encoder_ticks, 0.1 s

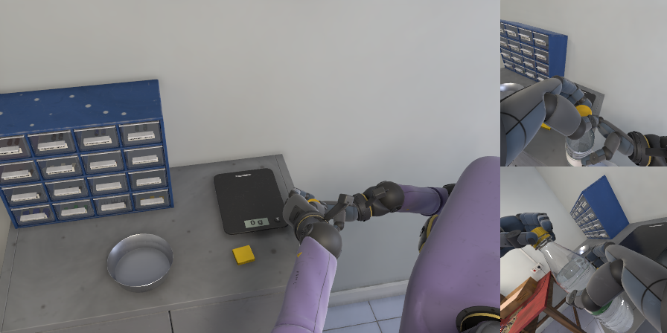R joints 34 19 -48 123 -158 45 -82, 447 64 126, 0 98 -22, 100 0 -1, 51, tips 19 9 106, 26 76 107, 7 76 107. L joints 118 56 -103 131 64 -33 108, 455 76 223, -6 -78 -62, -100 8 0, 15, tips 23 -23 105, 26 -54 105, 7 -54 105. Torso joints 321. Camera 179 756 997, 40 -62 -68, -83 -55 2
2440,2262,1504,3448,246,2558,1117,51,19,9,106,26,76,107,7,76,107,3389,2683,871,3533,2780,1671,3281,15,23,-23,105,26,-54,105,7,-54,105,321

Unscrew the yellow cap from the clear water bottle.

2434,2262,1507,3448,235,2554,1117,37,23,58,86,26,38,92,7,53,102,3383,2684,889,3556,2731,1615,3369,0,27,-65,81,26,-25,86,7,-37,97,321
